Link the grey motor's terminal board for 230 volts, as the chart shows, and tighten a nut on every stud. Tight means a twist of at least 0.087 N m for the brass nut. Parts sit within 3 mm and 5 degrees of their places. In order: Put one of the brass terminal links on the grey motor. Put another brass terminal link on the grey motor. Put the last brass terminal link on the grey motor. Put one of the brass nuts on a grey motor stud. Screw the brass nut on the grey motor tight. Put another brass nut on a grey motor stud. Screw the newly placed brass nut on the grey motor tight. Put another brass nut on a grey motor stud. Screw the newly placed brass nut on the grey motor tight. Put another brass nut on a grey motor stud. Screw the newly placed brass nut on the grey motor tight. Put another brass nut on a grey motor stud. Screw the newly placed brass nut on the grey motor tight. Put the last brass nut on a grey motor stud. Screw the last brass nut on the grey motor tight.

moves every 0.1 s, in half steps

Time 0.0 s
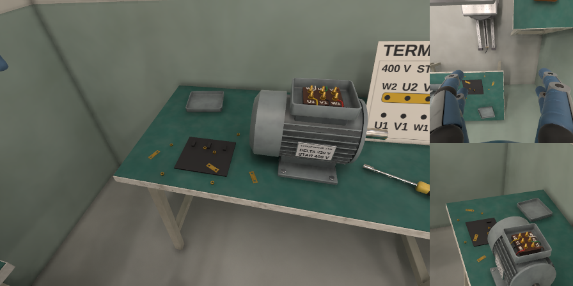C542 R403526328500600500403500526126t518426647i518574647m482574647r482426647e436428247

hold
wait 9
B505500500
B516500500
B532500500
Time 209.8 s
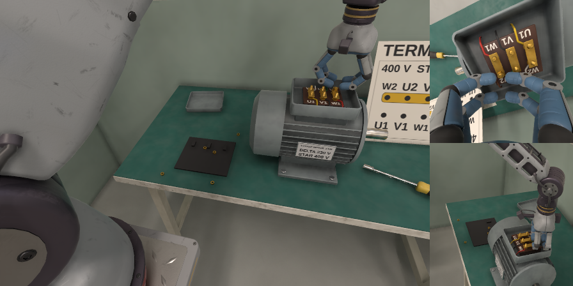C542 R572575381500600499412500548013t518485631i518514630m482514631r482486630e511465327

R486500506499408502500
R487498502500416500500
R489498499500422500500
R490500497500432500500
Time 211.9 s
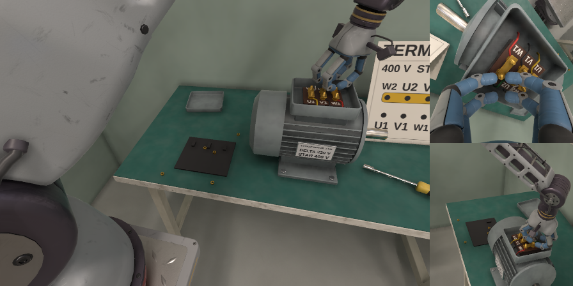C542 R568576381481598504411484458009t518488631i518513630m482512631r482487630e515469326

Rt500504500i500495500m500495500r500505500
Rt500499500i500501500m500495500r500505500
Rm500495500r500505500
Rt500501499i500498499m500499499r500501500
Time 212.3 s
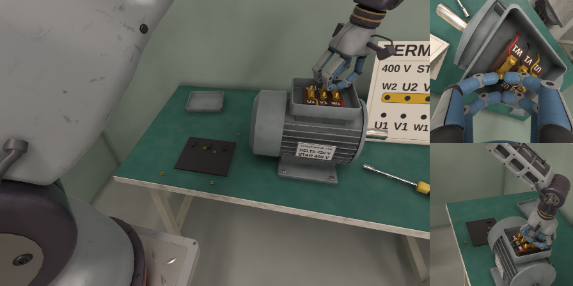C542 R568576381481598504411484458008t518488631i518512631m482507631r482493631e515469326

Rt500504498i500494497m500497497r500503497
Ri500493497m500496496
Rt500504498r500504497
Rm500496498
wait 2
R500502500500506500500
R502502501500514500500
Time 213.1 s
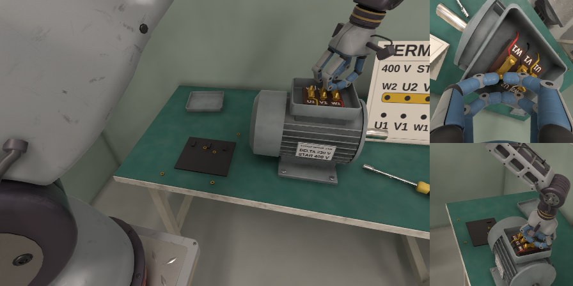C542 R568576381481598504410484460005t518490631i518510630m482506629r482494629e515469326

R504502502500524500500
R504502502500532500500
R505500503500536500500
R504502502500536500500
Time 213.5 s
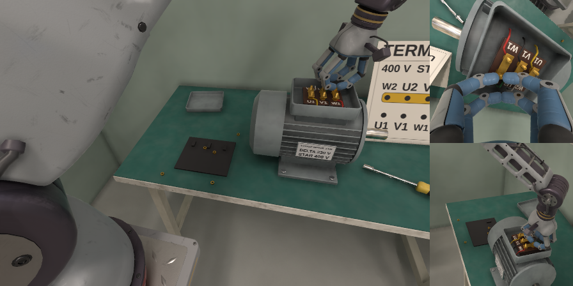C542 R569576381482598508403484480005t518490631i518510630m482506629r482494629e515468325

R504502500500536500500
R504502500500536500500
R504502500500538500500
R503502499501538498500
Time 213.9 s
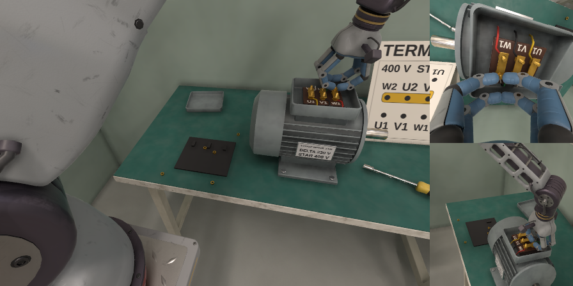C542 R570576382485598512402484507004t518489631i518510630m482506629r482494629e515466324

R504502497501538498500
R504502497500536500500
R504502497500536500500
R504502497500538500500
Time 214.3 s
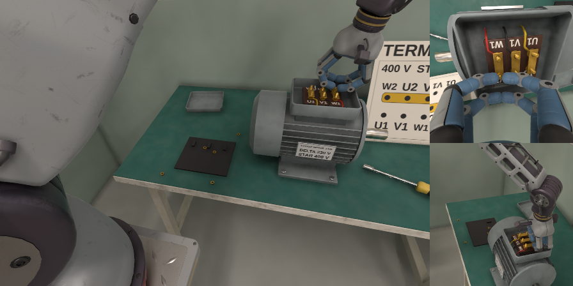C542 R571576381490598516407485533005t518489631i518509630m482506629r482494629e514464322

R504502497500538500500
R504502497498538499500
R502502496497536496500
R502502496497536494500
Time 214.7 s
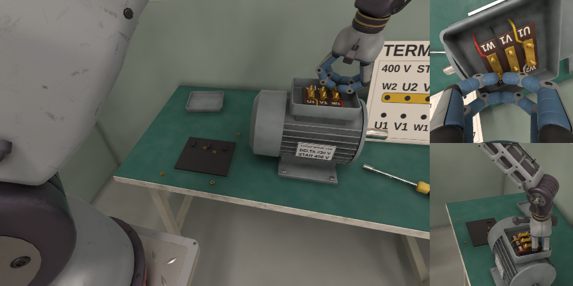C542 R572576381495598517419486557005t518489631i518509630m482506629r482494629e512463322

R502502496495536493500
R502502496493536492500t500505497i500496499
R502502496491536491500
R502502496489536492500
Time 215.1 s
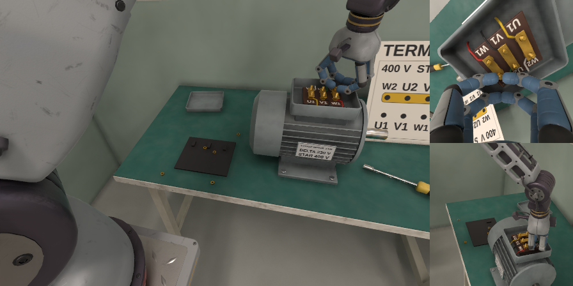C542 R573576380505599513437493577005t518489631i518509630m482506629r482494629e510461322

R500502496487534491500
R500502496487534491500
R499502497486536492500
R499502497485536494500
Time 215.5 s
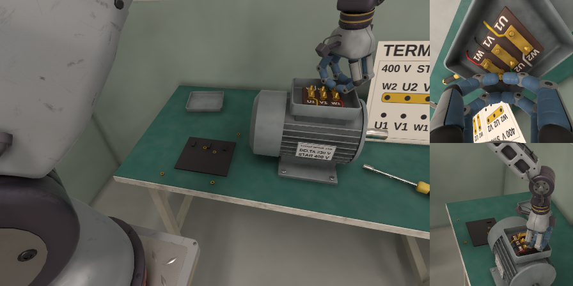C542 R574576379512599501459504591005t518489631i518510630m482506629r482494629e508461325

R499504497487534495500
R500504496488536496500
R500504496490536497500
R500502496490536497500
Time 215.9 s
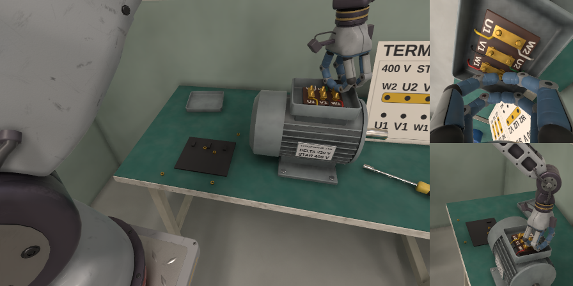C542 R574576378514598489484513598005t518489631i518510630m482506629r482494629e508464329

R500502496494536499500
R500502496496538498500
R500502496498538499500
R498502495498536499500
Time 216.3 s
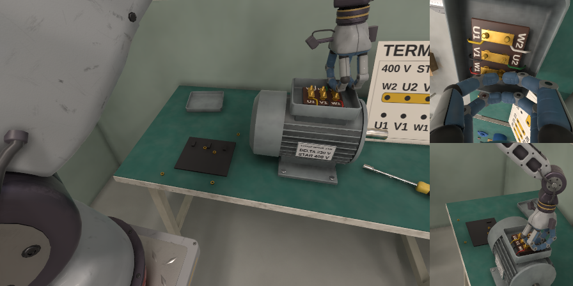C542 R574576376510598483512516598005t518489631i518510630m482506629r482494629e509467331

R498502495500536500500
R498502495500536500500
R498502495500538500500
R498502495500538500500
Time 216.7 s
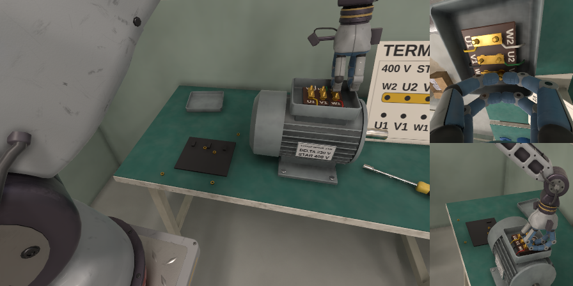C542 R574576375505598481538516591005t518489631i518510631m482506629r482494629e511468331

R498502495498536499500
R497502494498536499500
R496502495500536500500
R496502495500536500500
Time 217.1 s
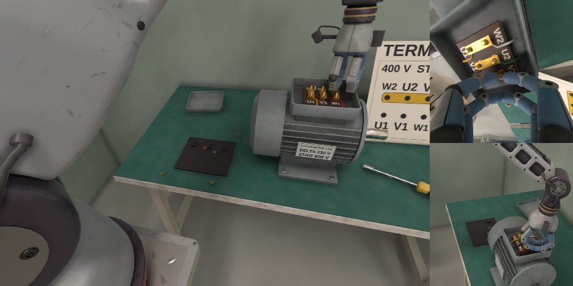C542 R573576374500598480561516578005t518490631i518510631m482506629r482494629e512469330

R496502495500538500500
R496502495500538500500
R496502495500536500500
R495502497498536499500
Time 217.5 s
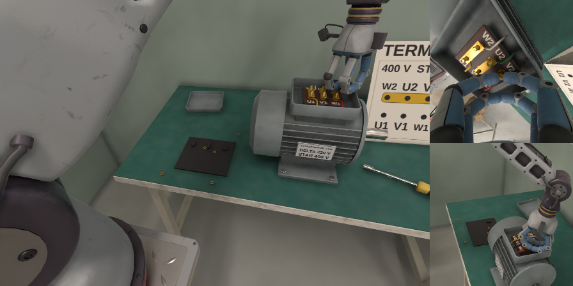C542 R572576373495598481580516558005t518490631i518510631m482506629r482494629e513470330

R495502497498534499500
R495504497500528500500
R496504498500518500500
hold
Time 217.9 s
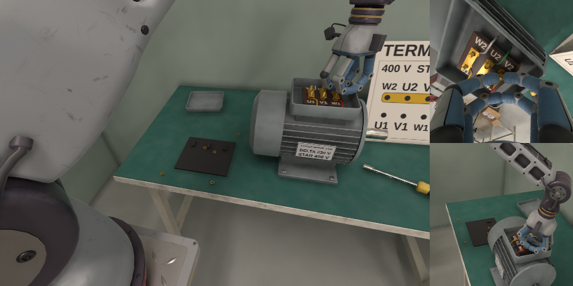C542 R572576373491598482590516540005t518490630i518511631m482506629r482494629e514470329

hold
R500500500500500500500
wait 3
Rt500503498r500503499
Rt500501499i500498499m500499499r500501499
Rt500499500i500501500m500501500r500499500
hold
Rt500499500m500501500r500499500
Rt500498500i500502500m500501500r500499500
Rt500497500i500503500m500502500r500498500
Rt500497500i500504500m500504500r500496500
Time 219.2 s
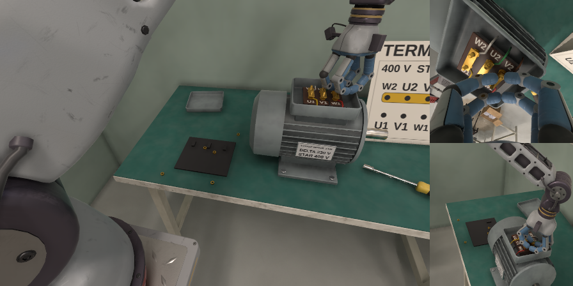C542 R572576373491598482591516539009t518487630i518513631m482508630r482492630e514470329

Ri500502500m500506500r500495500
Rm500505501r500496501
Rr500497501
R500498500500494500500
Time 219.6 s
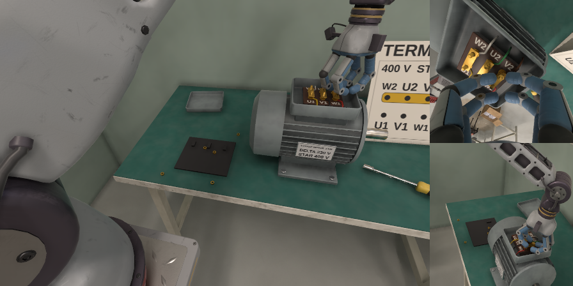C542 R572576372491598482591516539013t518486630i518515631m482513630r482487630e514470329

R500496500500486500500
R503496504500466500500m500501500
R506498506500444500500
R507500508500422500500
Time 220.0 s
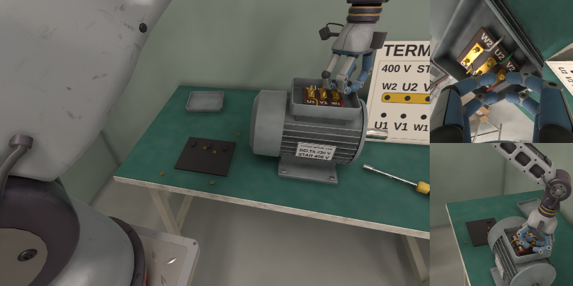C542 R572575373496598480578516561013t518485630i518515631m482514631r482486630e513469330

R508500511499410502500
R506498514499404502500
R503498515500402500500
R500498516504402500500
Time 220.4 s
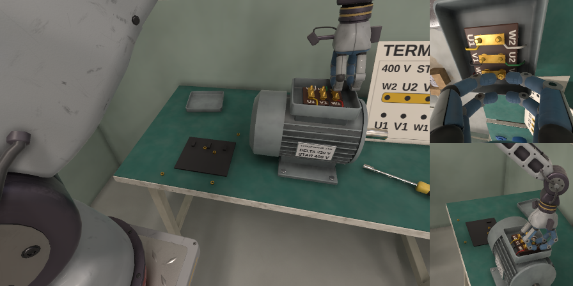C542 R574575376509598481521516596013t518485630i518515631m482515631r482486630e509467331

R499500515511404501500
R499500511520412506500
R496500507525422509500
R497500505526426514500
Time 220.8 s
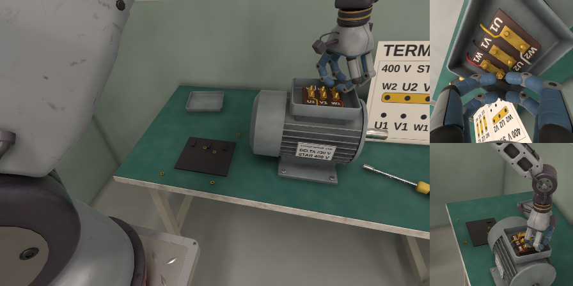C542 R574575379512599501457504590013t518485630i518515631m482515631r482486630e508461325

R494500506523424517500
R494502506518420517500
R492500507513414514500
R489500508507406508500
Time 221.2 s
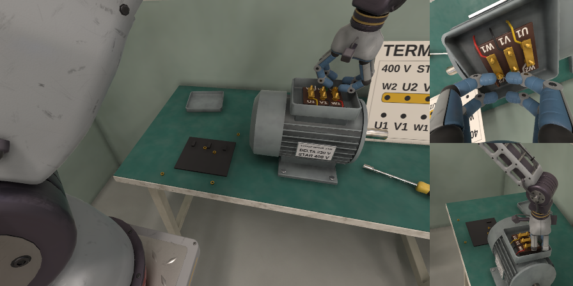C542 R572575381494598517414486550013t518485630i518515631m482515631r482486630e512463322

R486500506502402505500
R485500503499404502500
R487502500500412500500
R488502498500424500500
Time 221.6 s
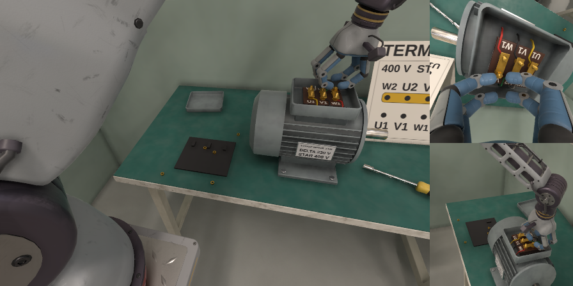C542 R568575381483598509403484483013t518485630i518515631m482515631r482486630e515467325

R492504498500448500500
R494508499499472502500
R497506501500488500500
R499502502500496500500
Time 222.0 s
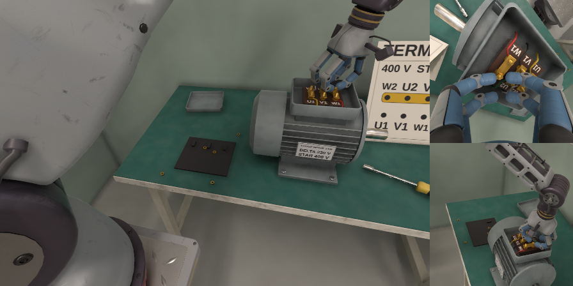C542 R567576381481598504410484459013t518486630i518515631m482515631r482486630e515469326

hold
hold
hold
hold
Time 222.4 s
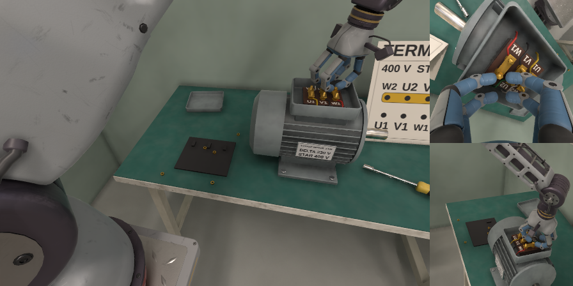C542 R567576381481598504411484458013t518485630i518515631m482515631r482486630e515469327

Rt501500501
hold
R503500499t500503500i500497500m500497500r500503500
R504500500t500505500i500495500m500495500r500505500
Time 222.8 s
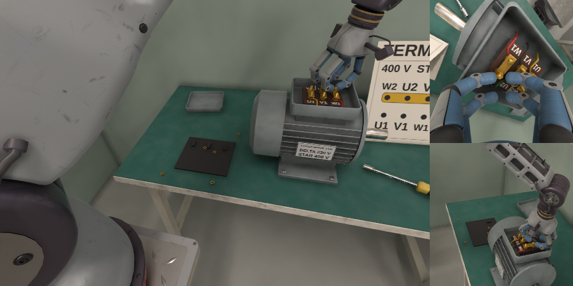C542 R567576381481598504411484458012t519486631i518514631m482514631r482486630e515469327

R504500500i500495500
Rt500499500i500495500m500495500r500505500
Ri500500499m500495500r500505500
Ri500500499m500495500r500505500
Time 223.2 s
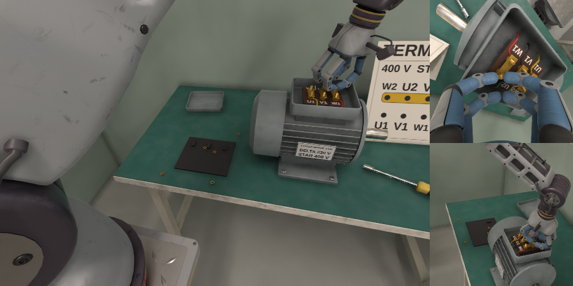C542 R568576381481598504411484458008t519488631i518511631m482508631r482492631e515469327

Rt500501499i500497498m500499499r500501499
Rt500504498i500493497m500497497r500503497
Rm500496497r500503497
Rt500504498i500493497r500504497
Rt500503499
R502500501500504500500
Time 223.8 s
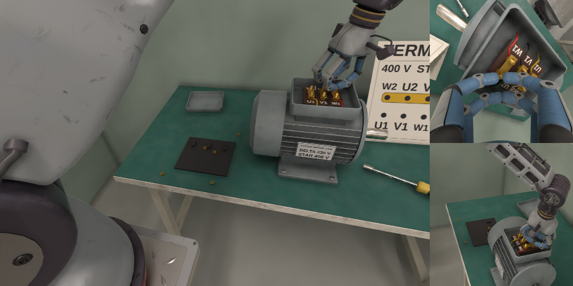C542 R568576381481598504410484459005t518489630i518510630m482506630r482494629e515469327

R504500502500512500500
R504502502500522500500
R506502501500530500500
R506502501500536500500
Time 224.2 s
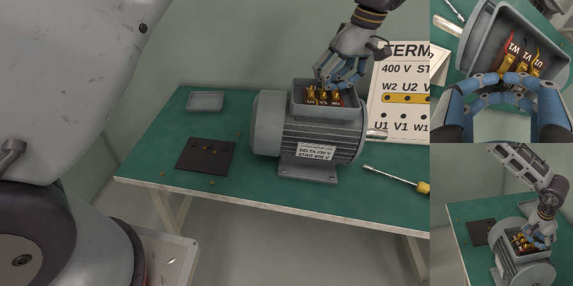C542 R568576381482598507404484475005t518489630i518510630m482506630r482494629e515469326

R506502501500538500500
R506502501500538500500
R506502501501536498500
R507502499501536498500
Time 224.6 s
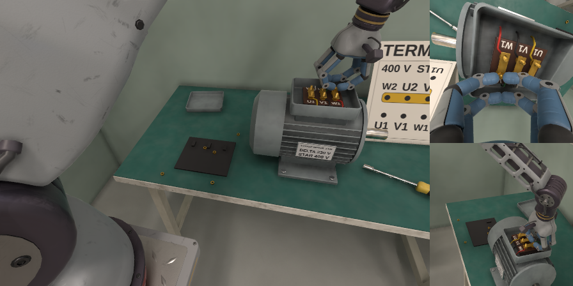C542 R570576382485598512401485503005t518489630i518510630m482506630r482494629e515467324

R507502499500536500500
R505502498500536500500
R505502498500538500500
R505502498500538500500
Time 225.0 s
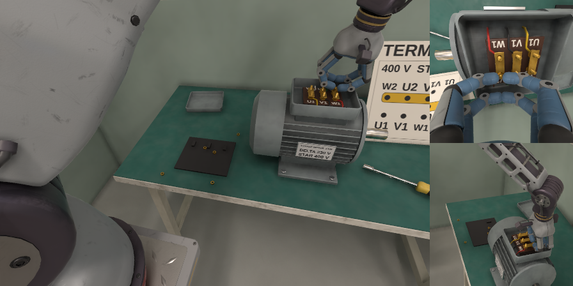C542 R571576381489598515406485530005t518489630i518510630m482506630r482494629e514465323

R505502498500536500500
R504502497501536498500
R505502496501536498500
R505502496499536497500
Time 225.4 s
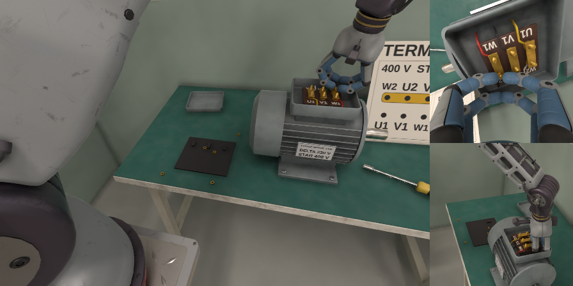C542 R572576381494598518417485554005t518489630i518510630m482506630r482494629e513463322

R505502496496536495500
R503502495495536493500
R502502496493536492500
R502502496491534491500
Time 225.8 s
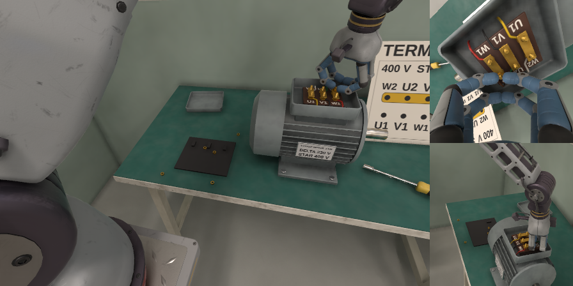C542 R573576380503599514434492575005t518489630i518510630m482506630r482494629e511461322

R502502496489534492500
R502502496487534491500
R502502496487534491500
R502502496486534492500
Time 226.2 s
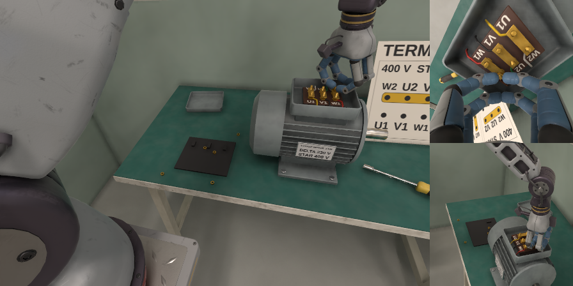C542 R574576379512599503455503589005t518489630i518510630m482506630r482494629e508461325

R502504496488534493500
R502504496488536493500
R500504496487536495500
R500504496488536498500t500504498i500495499r500503499
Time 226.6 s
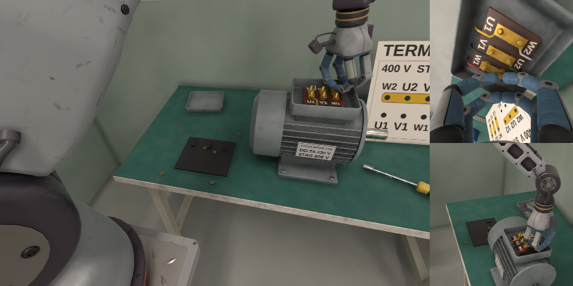C542 R575576378514598490481513597005t518489630i518510630m482506630r482494629e508463328

R501504494492536498500
R501502494494536499500
R501502494496536500500
R498502495498536499500
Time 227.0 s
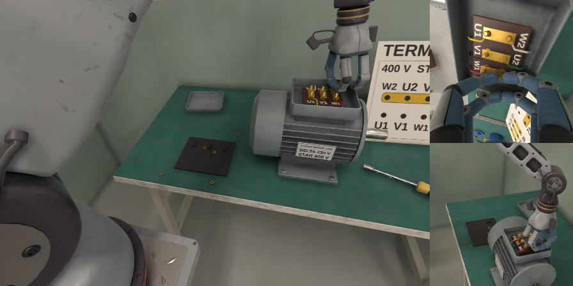C542 R575576376511598483508517598005t518489630i518510631m482506630r482494630e509466330

R498502495500536500500
R498502495500536500500
R499502493500536500500
R499502493500536500500
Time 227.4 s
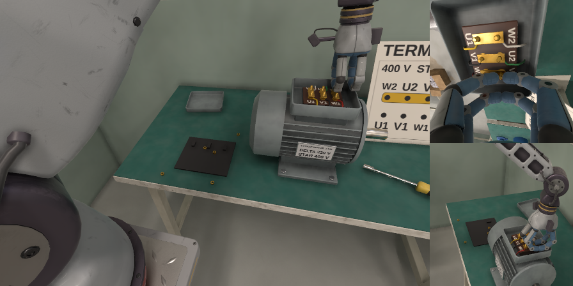C542 R574576375506598481534516593005t518489631i518510631m482506630r482494630e510468331

R498502495500536500500
R497502494498536499500
R497502494498538499500
R497502494500538500500
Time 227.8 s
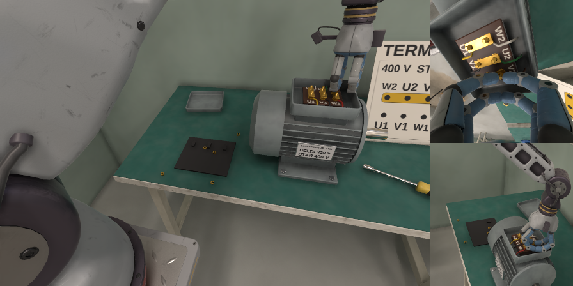C542 R574576374501598479558516580005t518489631i518510631m482506630r482494630e512469331

R497502494500536500500
R496502495500536500500
R494502494500536500500
R494502494500536500500
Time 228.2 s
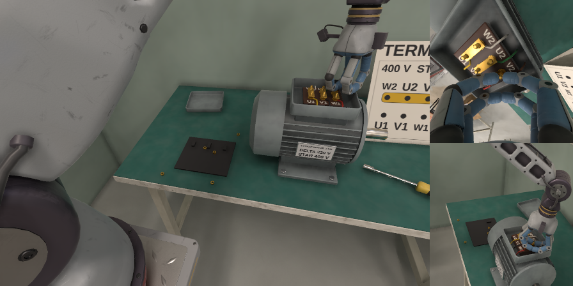C542 R573576373496598480578516561005t518489630i518510631m482506630r482494630e513470330

R494502494500536500500
R495502497500534500500
R495502497500528500500
R496502498500518500500
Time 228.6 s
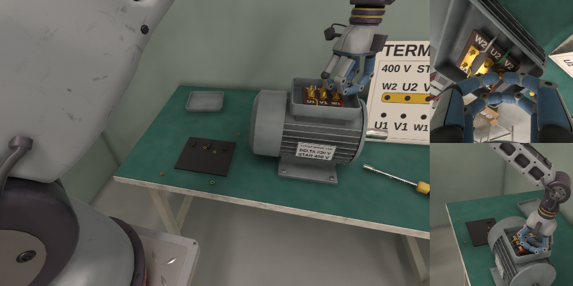C542 R572576372491598482590516542005t518489630i518510631m482506630r482494630e514470329

R498502499499508502500
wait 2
Rt500503498i500495498
Rt500501499i500498499m500499499r500501499
Rt500499500i500501500m500501500r500499500
hold
Rt500498500i500501500m500501500r500499500
Ri500501500m500501500r500499500
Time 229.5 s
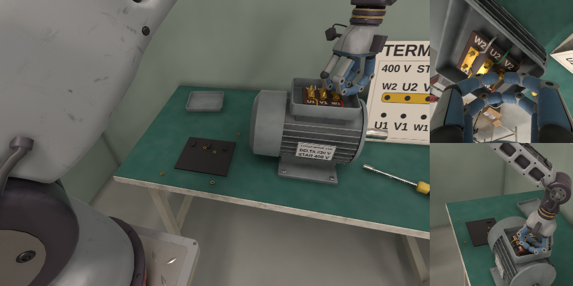C542 R572576372490598482590516540007t518488630i518511631m482508630r482493630e515470329

Rt500497500i500503500m500503500r500497500
Rt500497500i500505500m500504500r500496500
Rt500498500i500504500
Ri500501500m500504500r500496500
hold
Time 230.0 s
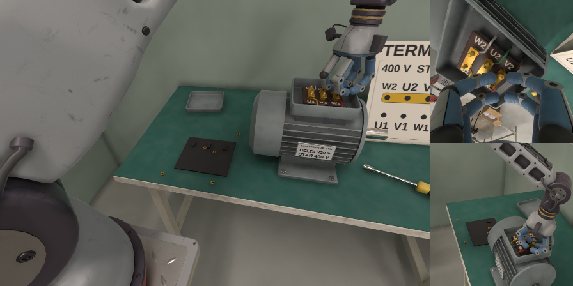C542 R572576372490598482590516540014t518485630i518515631m482513630r482488630e515470329

R500496500500496500500r500497501
R501492503500486500500m500501501
R504494505500464500500
R508498506500440500500
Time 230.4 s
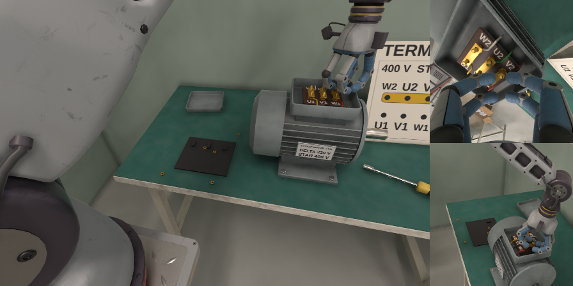C542 R572575373494598480581516556014t518485630i518515631m482514631r482486631e514470329

R507500508500420500500
R505500512500408500500
R506498514500404500500
R504498514500404500500
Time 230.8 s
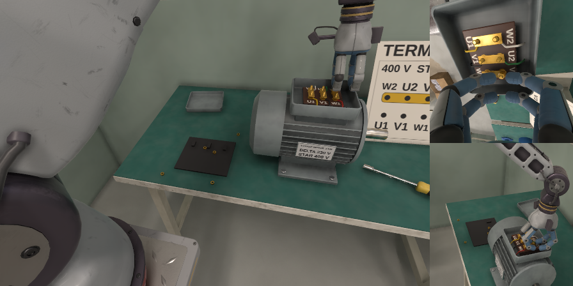C542 R574575375507598481528517595014t518485630i518515631m482514631r482486631e510468331

R501500514506404501500
R497500514512404502500
R496498512520412504500
R495500509525422509500
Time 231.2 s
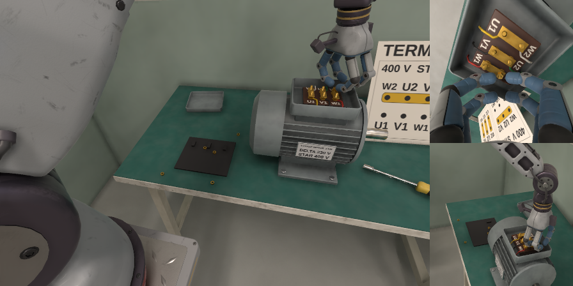C542 R574575379513599499462506592014t518485630i518515631m482514631r482486631e507462327

R497500505525424513500
R496500507523424517500
R495500509517422518500
R491502509510414515500
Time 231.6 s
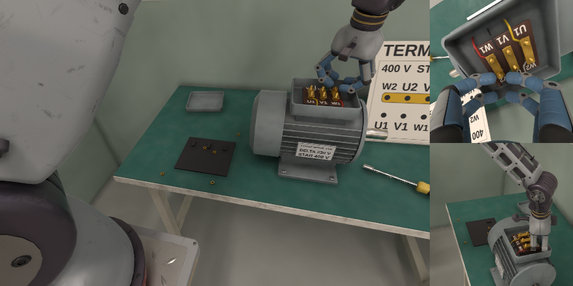C542 R572575381496599516418487556014t518485630i518515631m482514631r482486631e511462322

R488500509505404507500
R487500507503402504500
R486500504501404503500
R487502500500412500500
